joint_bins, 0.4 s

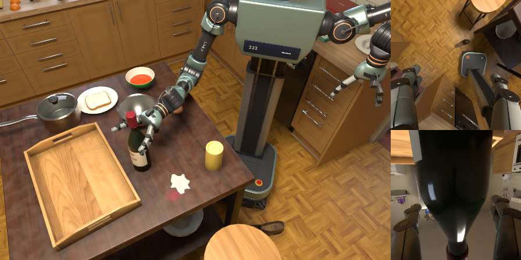R joints 8 19 106 -26 -41 -48, 659 -414 198, 91 -39 -12, 40 92 -1, 126, tips 0 -76 146, 12 74 147, -12 74 147. L joints 13 121 139 -59 77 -48, 314 326 297, 0 0 -100, 0 -100 0, 126, tips 0 75 145, 12 -74 147, -12 -74 147. Torso joints 784. Camera 1201 0 974, -63 -19 -75, -29 96 0

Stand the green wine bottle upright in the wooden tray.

122 118 115 71 153 174 255 128 128 128 128 128 128 128 128 128 128 128 128 128 128 128 255 128 128 128 128 128 128 128 128 128 128
